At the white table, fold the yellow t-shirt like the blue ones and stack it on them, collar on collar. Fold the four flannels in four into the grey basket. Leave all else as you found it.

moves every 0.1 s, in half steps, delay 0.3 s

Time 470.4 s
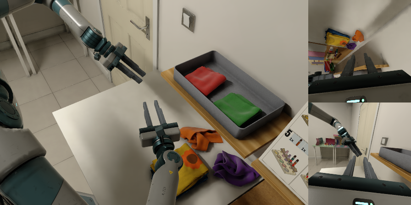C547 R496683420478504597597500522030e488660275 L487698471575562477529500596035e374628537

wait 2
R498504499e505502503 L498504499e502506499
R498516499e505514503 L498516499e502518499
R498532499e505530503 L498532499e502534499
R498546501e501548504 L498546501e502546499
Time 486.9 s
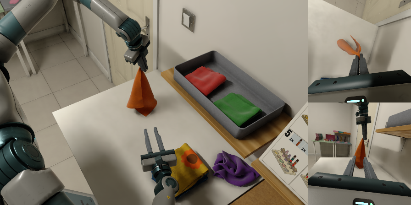C547 R496724420478504597597500522030e489700275 L488705496516595526547470583003e405611516

L474454472488464501500
L475456469487464499500
L477456467488466501500
L477458467488466501500
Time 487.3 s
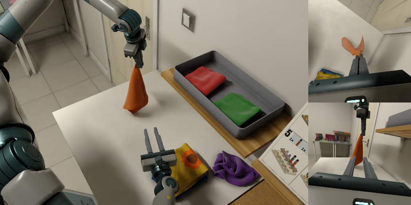C547 R496724420478504597597500522030e489700275 L483697493509597521528477593003e403607515

L478462464488466501500e497478488
L480464464488468501500e497478488
L480466464488468501500
L482466463488470501500
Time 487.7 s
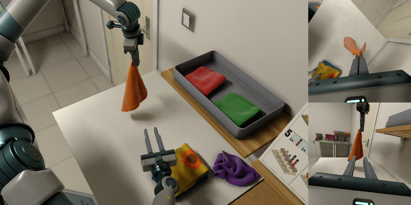C547 R496724420478504597597500522030e489700275 L479689486505599516507484599003e402603514

L484468465490470501500
L484470465490472501500
L484472465492474500500
L486474464492476500500
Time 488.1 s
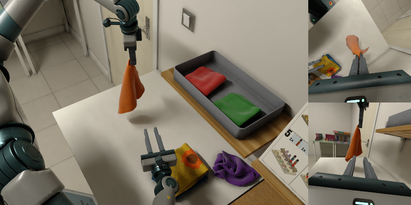C547 R496724420478504597597500522030e489700275 L477684481502599510491490599003e401599512

L487476466492478500500
L487478468490478501500
L488480470492478500500
L490480472492480500500
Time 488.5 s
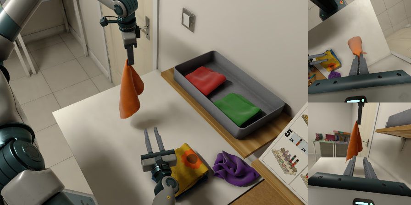C547 R496724420478504597597500522030e489700275 L475680474501600505475495597003e401597511

L491482473494482500500e501486489
L493486481
hold
L495496497498498501500
